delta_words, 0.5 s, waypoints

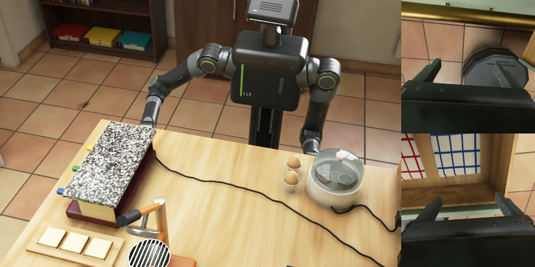R -241 1440 1443, 0 100 0, -97 0 26, 110. L 423 1440 1249, 0 100 0, -96 0 27, 110. Camera 2025, -1 66 75, 100 1 0

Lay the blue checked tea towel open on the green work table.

R right 11 down 14 near 10 ccw 16 close 17 L right 0 tipaway 0
